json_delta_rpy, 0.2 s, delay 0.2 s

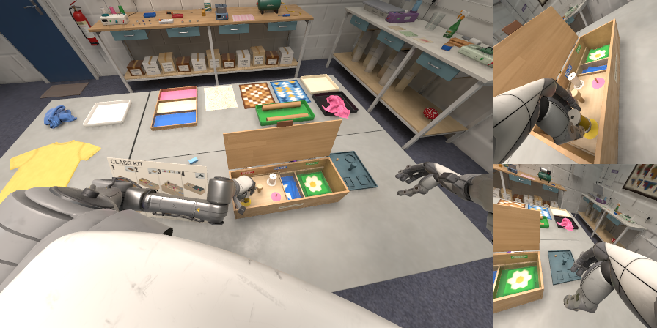R 546 -372 315, 4 26 -97, 98 -17 0, 49, tips 13 18 134, 25 83 135, 7 84 135, -11 84 131. L 410 130 128, 0 0 -100, -94 34 0, 29, tips 15 -28 134, 25 -71 135, 6 -73 135, -11 -67 131. Base. Head 20 54. Camera 122 24 800, 54 20 -82, 34 -94 0

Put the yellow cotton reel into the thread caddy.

{"left": {"position": {"x": 0.4, "y": 0.0, "z": -7.4}, "grip": 0.13}}
